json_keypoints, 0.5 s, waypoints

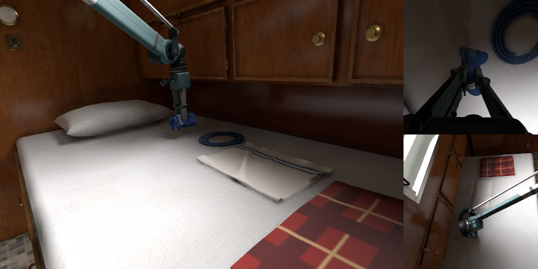R 1024 392 750, 2 1 -100, -15 -99 -1, 17. Camera 342 -669 1015, 57 77 -29, 79 -61 -7
{"arm": {"points": [1022.3, 390.9, 870.0, 1027.1, 410.2, 750.2, 1021.4, 373.9, 749.8]}}

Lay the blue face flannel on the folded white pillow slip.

{"arm": {"points": [1005.5, 197.4, 868.4, 1010.5, 212.1, 748.5, 1006.6, 182.7, 748.4]}}
